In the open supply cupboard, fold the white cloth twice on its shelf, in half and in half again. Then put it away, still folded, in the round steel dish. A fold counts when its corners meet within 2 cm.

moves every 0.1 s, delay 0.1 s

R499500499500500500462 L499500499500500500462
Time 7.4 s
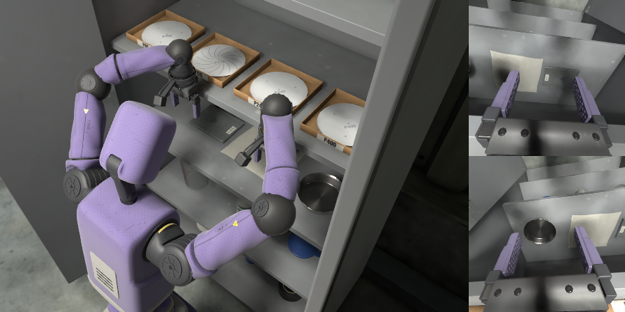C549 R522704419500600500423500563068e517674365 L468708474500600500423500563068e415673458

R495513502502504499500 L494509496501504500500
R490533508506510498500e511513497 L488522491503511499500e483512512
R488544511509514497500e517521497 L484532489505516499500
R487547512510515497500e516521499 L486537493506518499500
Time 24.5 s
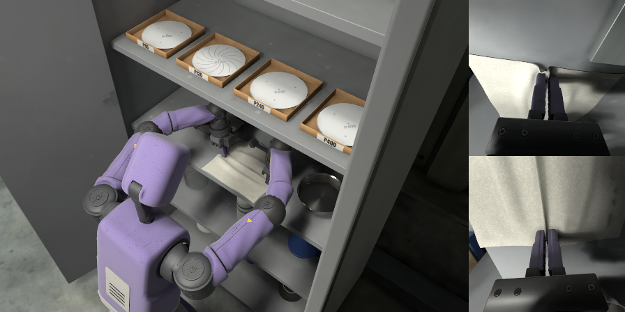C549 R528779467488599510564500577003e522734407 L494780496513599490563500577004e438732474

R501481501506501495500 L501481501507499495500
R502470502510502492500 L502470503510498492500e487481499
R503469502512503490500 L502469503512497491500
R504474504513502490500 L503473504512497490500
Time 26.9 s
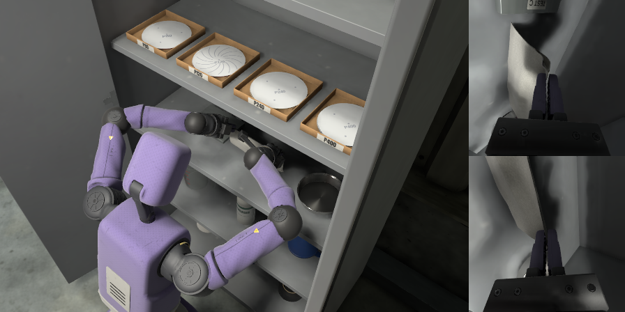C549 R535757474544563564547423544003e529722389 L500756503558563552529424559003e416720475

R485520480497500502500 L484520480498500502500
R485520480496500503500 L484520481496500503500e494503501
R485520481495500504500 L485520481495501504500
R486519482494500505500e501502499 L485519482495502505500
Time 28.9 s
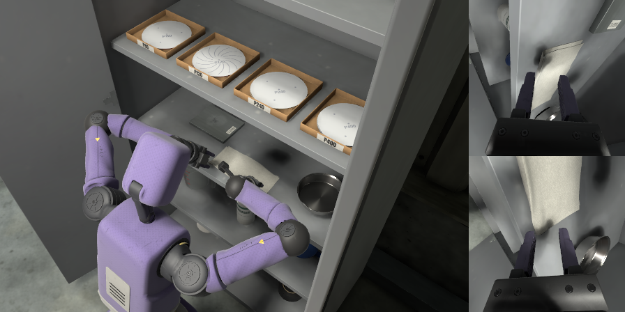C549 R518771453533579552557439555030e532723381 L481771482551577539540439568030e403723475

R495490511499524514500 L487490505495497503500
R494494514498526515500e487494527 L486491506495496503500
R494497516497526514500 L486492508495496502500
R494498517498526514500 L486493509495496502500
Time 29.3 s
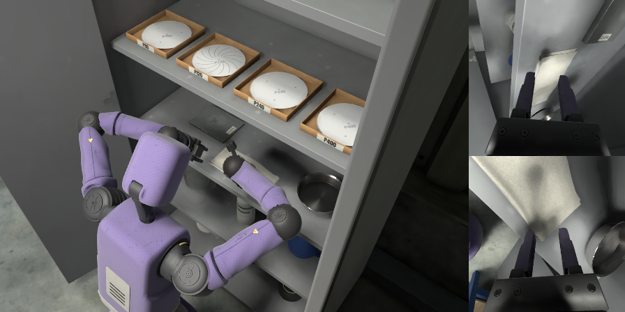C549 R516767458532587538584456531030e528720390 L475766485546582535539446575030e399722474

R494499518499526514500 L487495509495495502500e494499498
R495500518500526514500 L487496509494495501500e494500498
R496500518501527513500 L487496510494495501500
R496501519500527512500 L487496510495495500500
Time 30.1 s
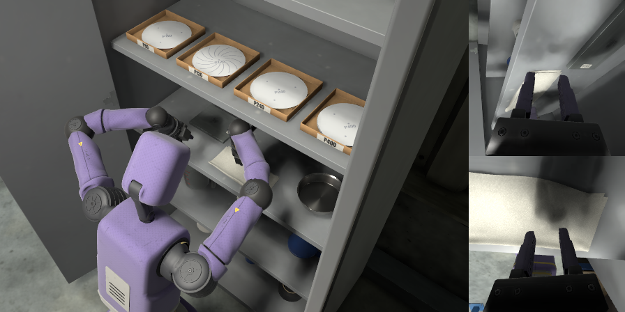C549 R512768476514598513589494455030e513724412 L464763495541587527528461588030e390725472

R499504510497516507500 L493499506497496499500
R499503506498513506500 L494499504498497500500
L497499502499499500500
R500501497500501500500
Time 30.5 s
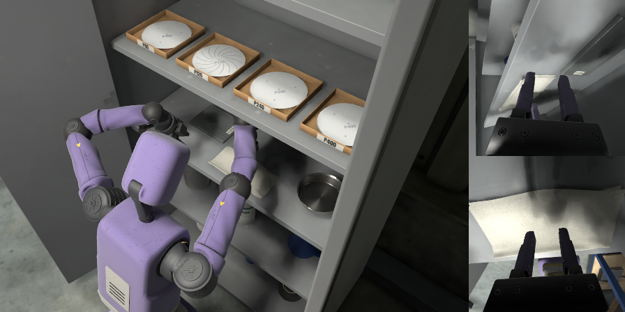C549 R511770481505600506577500436030e501730422 L461763498540588525523464590030e388727471

hold
R499500495 L500499498
hold
hold
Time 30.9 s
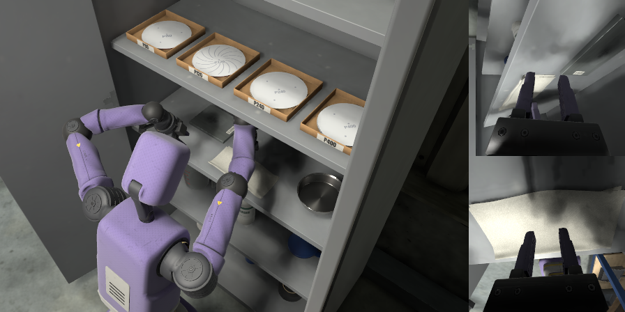C549 R511770481505600506577500436030e498730423 L461763498540588525523464590030e388727471

R498506495500500500500
R497513495
R497515495499501501500
R497515494
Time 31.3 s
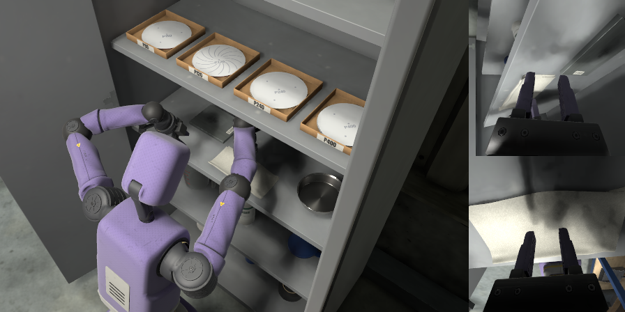C549 R511774481505600505577499436030e500731422 L461763498540588525523464590030e388727471

R496514495499501501500
R497513495
R498508495
R499502495500500501500
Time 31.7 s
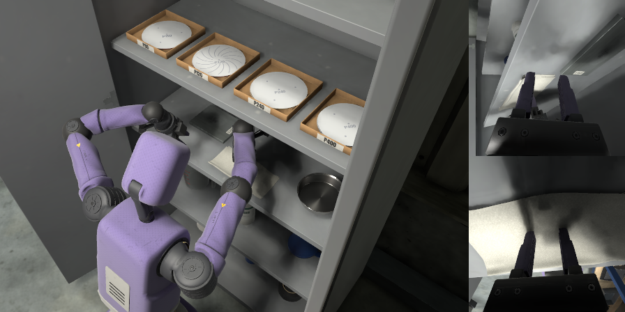C549 R510780481504600504576499435030e501734422 L461763498540588525523464590030e388727471

hold
hold
R499502496500500500490
R499503496500500500490
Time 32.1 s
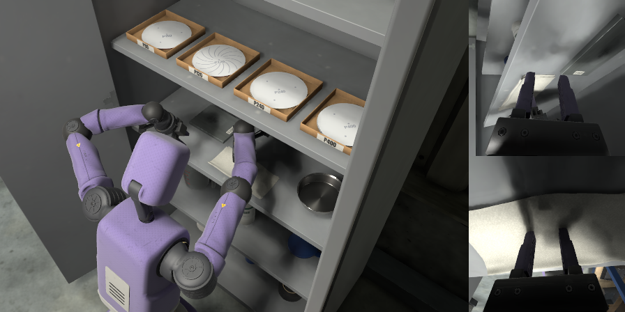C549 R509780481503600504576500435030e501735422 L461763498540588525523464590030e388727471

R499503496500500500490
R499503496500500500490
R499503496500500500490
R499503496500500500490
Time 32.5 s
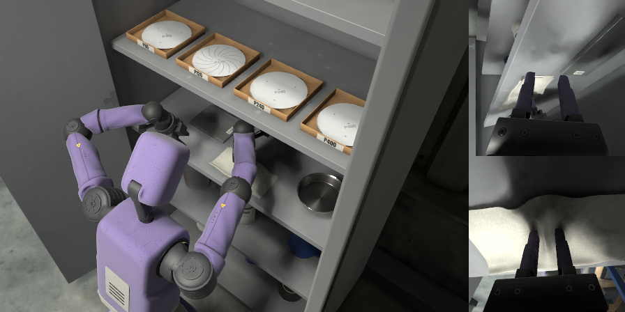C549 R509780481503600504576500435020e501735423 L461763498540588525523464590030e388727471

R499503497500500500492
R499500497501500501495
R498489498503499504500
R497476499506499507500
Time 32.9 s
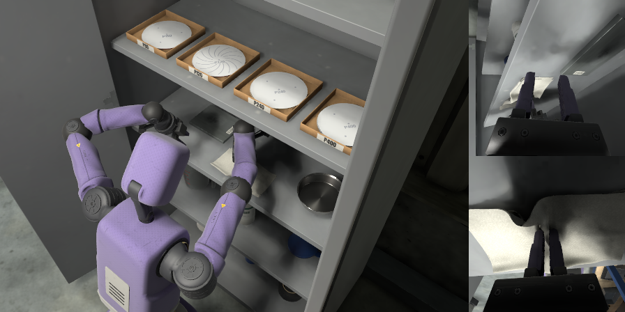C549 R509779481502600504576501435005e501735422 L461763498540588525523464590030e388727471

R495470499509500510500
R493471500510499512500
R493475501511499512500
R492480502511499512500
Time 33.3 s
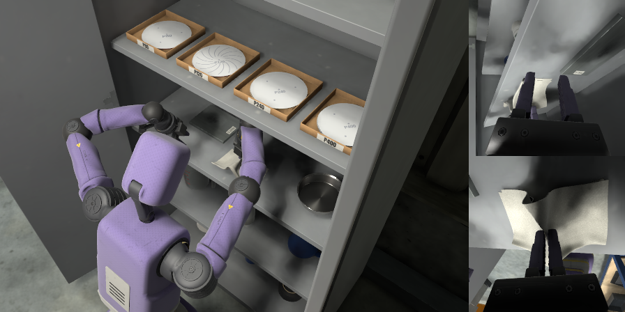C549 R507767483486598518575522438004e506729419 L461763498540588525523464590030e388727471

R492482502510499513500
R492484503510499513500
R492486503511499513500
R492487503511500513500
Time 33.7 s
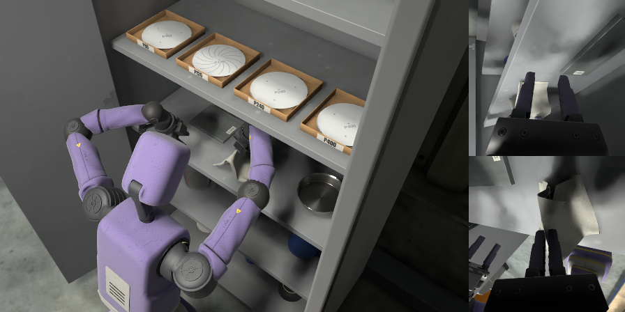C549 R504759485468589532570545444004e512728415 L461763498540588525523464590030e388727471

R492489503511500513500
R491490504511499512500
R491491504510499512500
R492492503510499512500
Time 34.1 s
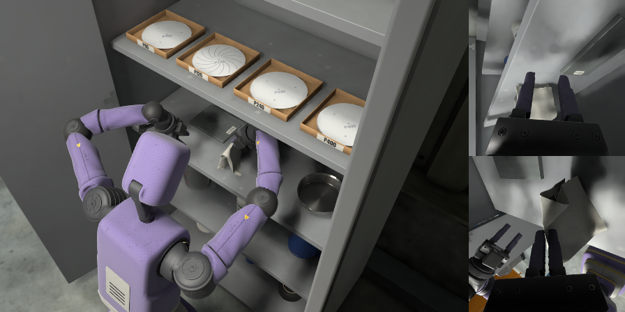C549 R500754488452575545560566454004e517731411 L461763498540588525523464590030e388727471

R495495501506500508500
R498498499502500503500
hold
hold
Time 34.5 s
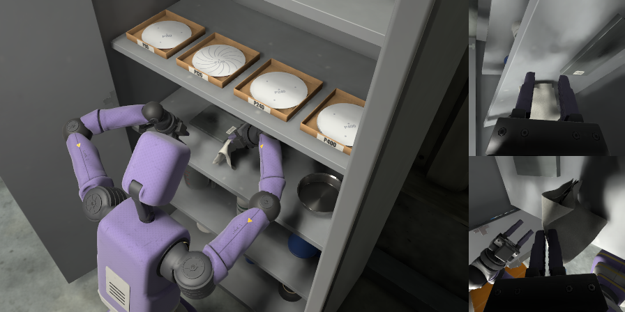C549 R499753489445567550553574459004e519734410 L461763498540588525523464590030e388727471

hold
hold
R499499496
hold
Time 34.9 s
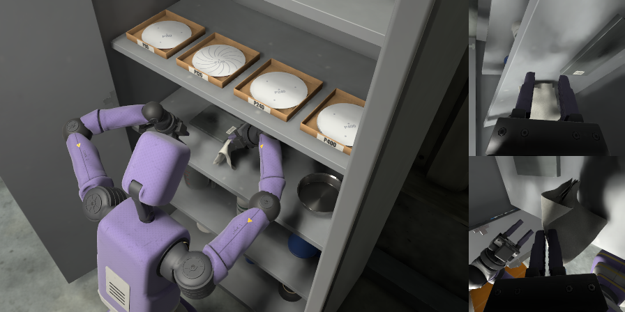C549 R499753489445567550553574459004e519734410 L461763498540588525523464590030e388727471

hold
R499500497
hold
hold
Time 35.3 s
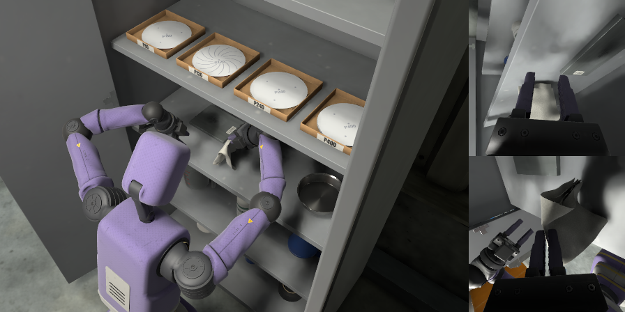C549 R499753489445567550553574459004e519734410 L461763498540588525523464590030e388727471

hold
hold
hold
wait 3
R496495501503500503500
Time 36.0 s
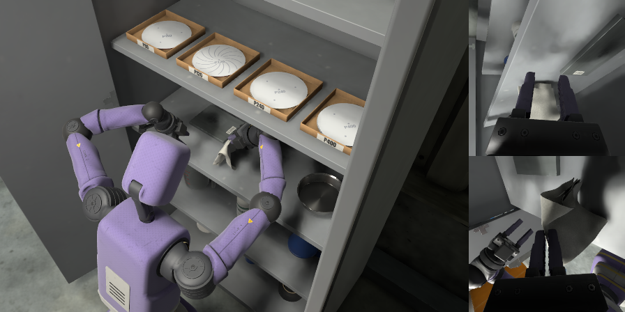C549 R499753489445567550553574459004e519734410 L461763498540588525523464590030e388727471

R492490504505500506500
R490489505506499507500
R492492503506500506500
R502503495503500503500
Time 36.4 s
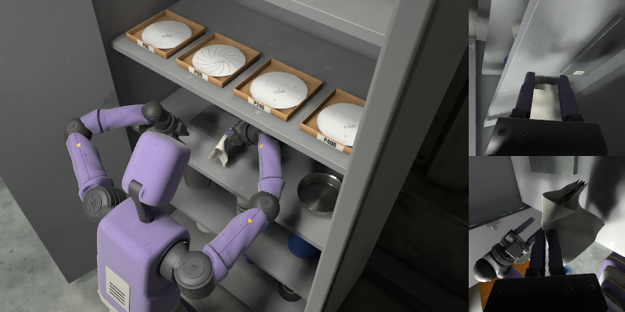C549 R495749492440558555547581465004e518735411 L461763498540588525523464590030e388727471

R514513486499500499500
R519516481498500498500
R521515480498500497500
R523515479497500496500
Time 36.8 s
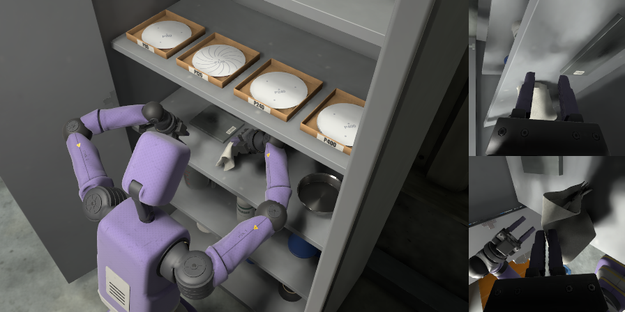C549 R502754486441559554548580465004e523739406 L461763498540588525523464590030e388727471

R524515478497500496500
R523516478497500496500
R523518478496500496500
R522519478496500496500
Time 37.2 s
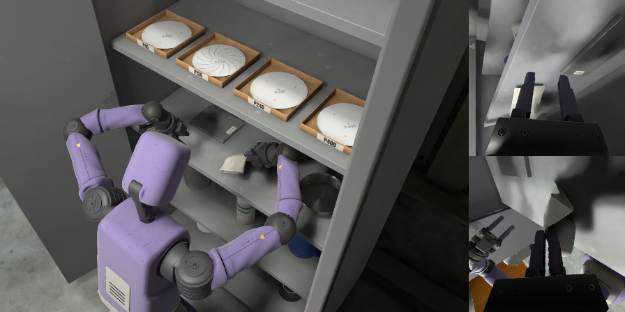C549 R512762477445565552552576461004e529741399 L461763498540588525523464590030e388727471

R521519479496500495500
R520519480495500494500
R518518482495501494500
R515517484495501494500
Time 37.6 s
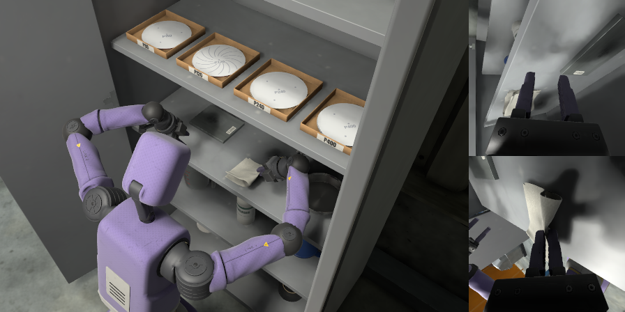C549 R522771469450573547558569456004e532744392 L461763498540588525523464590030e388727471

R513515486494500494500
R507509491496500496500
hold
hold
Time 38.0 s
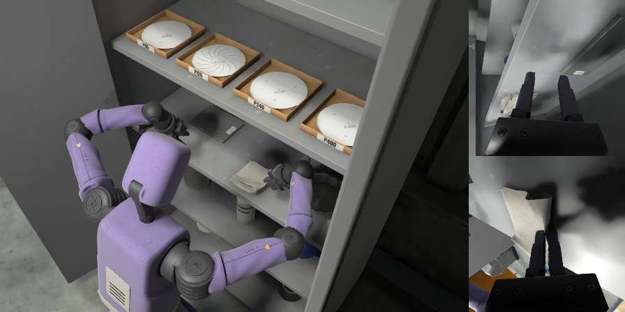C549 R526776465455579543562562451004e533744390 L461763498540588525523464590030e388727471

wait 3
R499499499
R499499500
hold
hold
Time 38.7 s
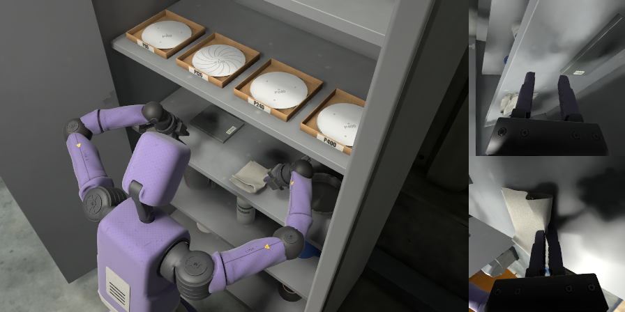C549 R526776465455579543562562451004e533744390 L461763498540588525523464590030e388727471

hold
R500497497500500500536
R502493495
R506488492
R508483490499500498500
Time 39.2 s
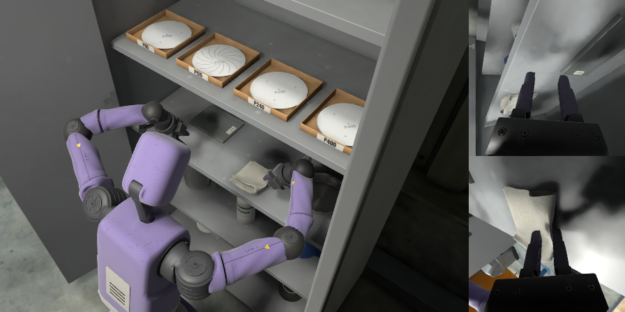C549 R527774464455579542562561451021e533744390 L461763498540588525523464590030e388727471

R501482496491500491500
R493485503483501484500
R487491508480501481500
R483497511480501479500
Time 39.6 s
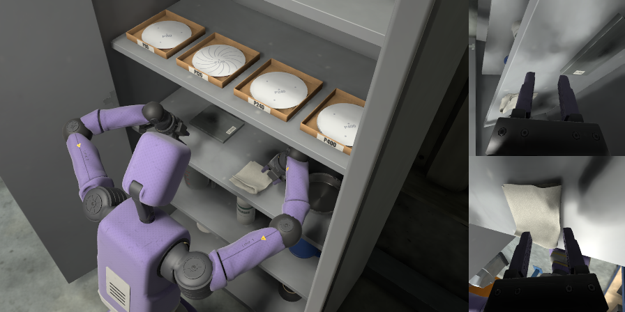C549 R527767464470591528570541442040e531736394 L461763498540588525523464590030e388727471

R478502513480500478500
R476505513482500480500
R483503507490500488500
R494501500497500495500
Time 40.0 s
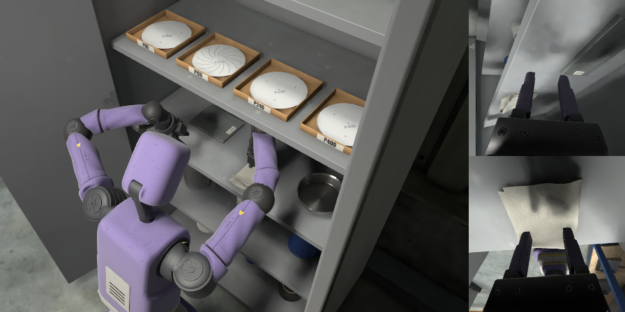C549 R518769471498600501576502435040e515729413 L461763498540588525523464590030e388727471

hold
hold
R498500497500488501500
R498500497500475501500
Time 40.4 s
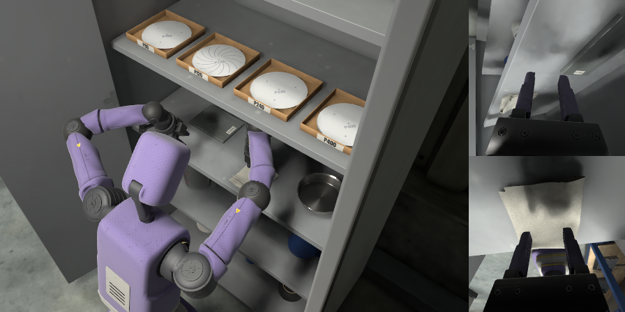C549 R518769471500600499578499437040e512729415 L461763498540588525523464590030e388727471

R499501497501471500500
R500501497501471500500
R500502497500472500500
R499502497500472500500
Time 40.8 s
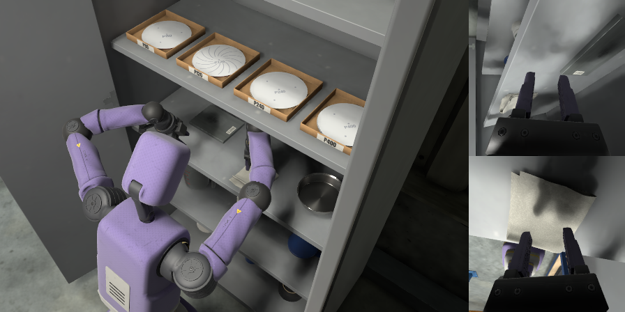C549 R518769471500600500597500476040e513729414 L461763498540588525523464590030e388727471

R499502498500471500500
R500503497500471500500
R499503497500472500500
R499504497500472501500
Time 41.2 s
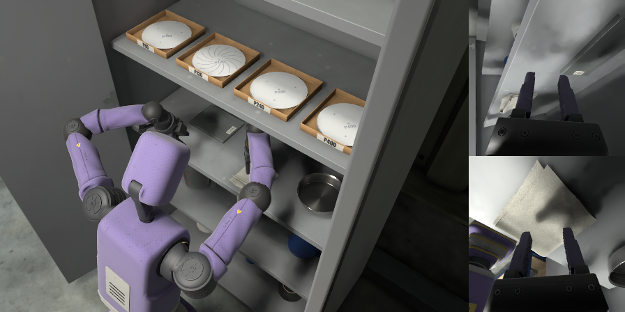C549 R518771471501600499598500520040e513730415 L461763498540588525523464590030e388727471

R499505497500472501500
R500505497501472500500
R500506497501471500500
R499508497500473500500
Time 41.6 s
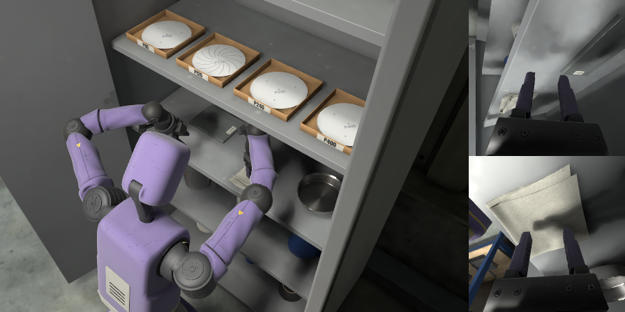C549 R518773471500600500580500560040e514732414 L461763498540588525523464590030e388727471

R499509497500484500500
R499510497
R500511497
R500510498
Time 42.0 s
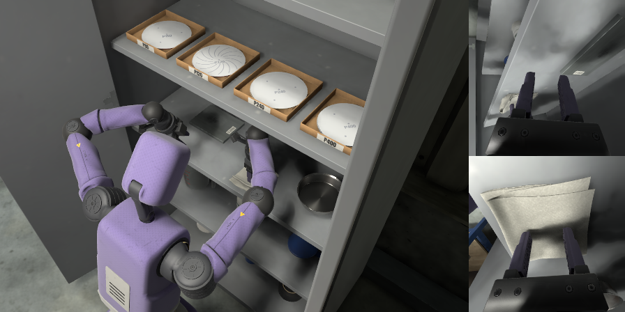C549 R517778470500600500566500575040e515734414 L461763498540588525523464590030e388727471

R499506498
hold
hold
R500502497500500500490
R500502497500500500490
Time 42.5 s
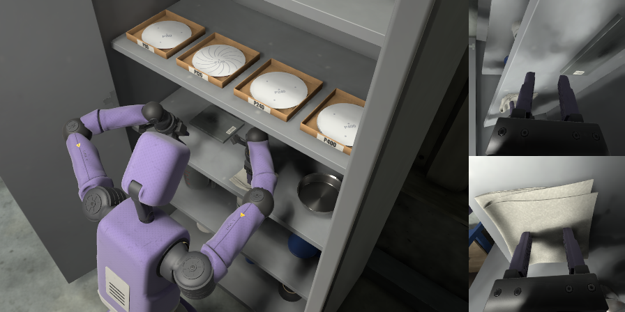C549 R518779471500600500566500575040e515735414 L461763498540588525523464590030e388727471

R500502498500500500490
R499502498500500500490
R499502497500500500490
R499502497500500500490
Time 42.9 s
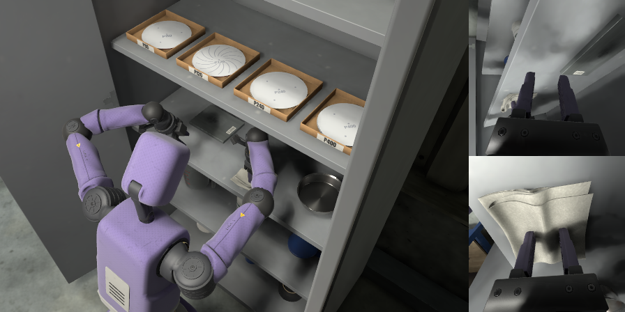C549 R518779471501600500566499575030e515735414 L461763498540588525523464590030e388727471

R500502498500500501490
R500502498499500501490
R499502497499500500493
R499502497500500500494
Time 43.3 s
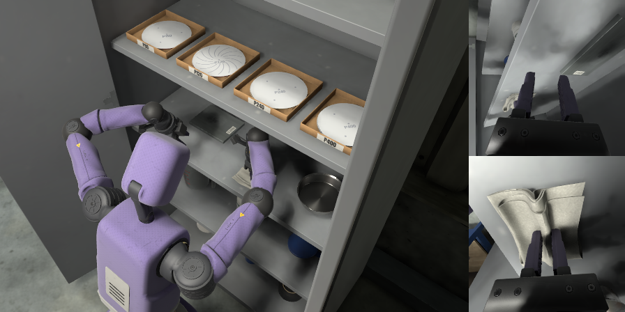C549 R517779471500600500566500575009e515735414 L461763498540588525523464590030e388727471

hold
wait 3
R500503498
hold
hold
